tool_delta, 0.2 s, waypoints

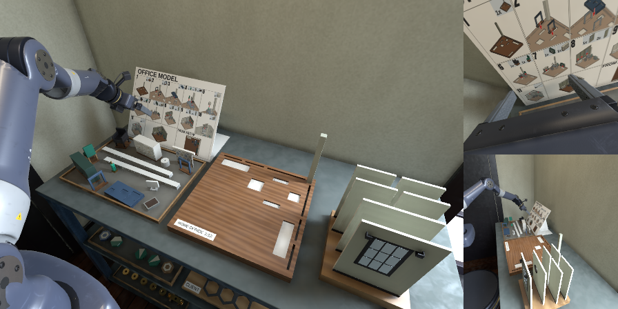R -376 508 871, 27 77 58, 91 0 -42, 110. Base. Camera 660, 1 65 76, 100 -1 0

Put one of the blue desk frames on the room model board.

R491501491 B500500500
